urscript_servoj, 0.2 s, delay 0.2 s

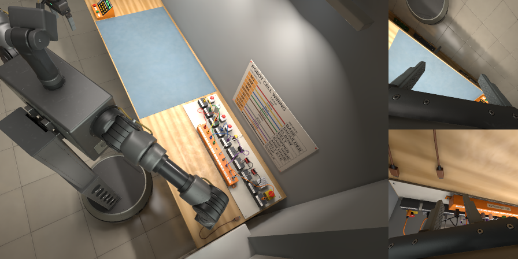R joints 18 83 -110 83 38 -7 84, 249 -683 92, 59 -10 -80, -6 98 -16, 40. L joints -15 128 20 128 -67 29 146, 367 436 513, 0 0 -100, 0 100 0, 110. Torso joints 925. Base. Camera -103 -585 1360, 42 18 -89, 59 -80 11
servoj([0.3186, 1.4429, -1.9166, 1.4450, 0.6586, -0.1206, 1.4637]) # right
rq_move(163) # right
servoj([-0.2575, 2.2268, 0.3560, 2.2426, -1.1659, 0.5003, 2.5536]) # left
rq_move(0) # left
set_torso([0.925])
set_base([0.000, 0.000, 0.0000])

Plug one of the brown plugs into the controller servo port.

servoj([0.1501, 1.3159, -1.9707, 1.1426, 0.9727, -0.0691, 1.8734]) # right
servoj([-0.2578, 2.2268, 0.3556, 2.2422, -1.1662, 0.4995, 2.5529]) # left
set_base([0.000, 0.000, -0.0002])
